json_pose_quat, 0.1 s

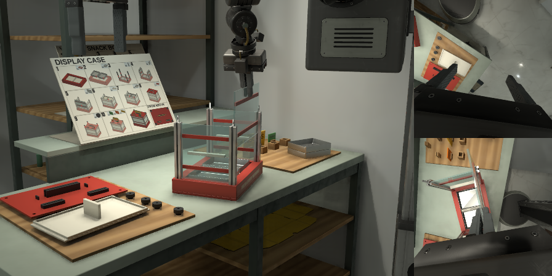R 362 -187 281, 1 -34 -94, -100 -2 0, 4. L 432 421 427, 0 0 -100, 0 100 0, 110. Base. Camera -50 1121 454, 37 -90 -22, -92 -38 0
{"right": {"position": [0.362, -0.187, 0.281], "rotation": [0.121, 0.703, -0.689, 0.124], "gripper": 0.004}, "left": {"position": [0.432, 0.421, 0.427], "rotation": [0.000, 0.000, -1.000, 0.000], "gripper": 0.110}, "base": [0.000, 0.000, 0.000]}

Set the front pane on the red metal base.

{"right": {"position": [0.362, -0.186, 0.265], "rotation": [0.122, 0.704, -0.689, 0.124], "gripper": 0.000}}
